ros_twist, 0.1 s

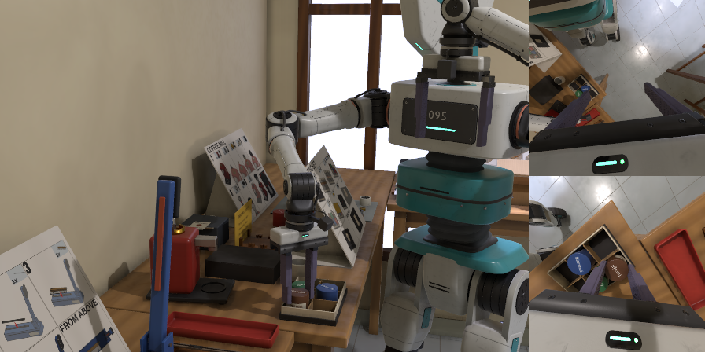R 524 -113 850, 0 0 -100, 96 -27 0, 50. L 345 142 1232, 0 0 -100, 0 100 0, 128. Base. Camera 1550 780 1457, -69 -68 -23, -70 71 1

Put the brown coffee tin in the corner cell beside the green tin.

right_twist: {linear: {x: 0.002, y: -0.004, z: -0.005}, angular: {x: -0.01, y: 0.02, z: -0.01}}
right_gripper: {position: 0.065}
left_twist: {linear: {x: 0.000, y: 0.000, z: 0.000}, angular: {x: 0.00, y: 0.00, z: 0.00}}
left_gripper: {position: 0.128}
cmd_vel: {linear: {x: 0.000, y: 0.000}, angular: {z: 0.00}}
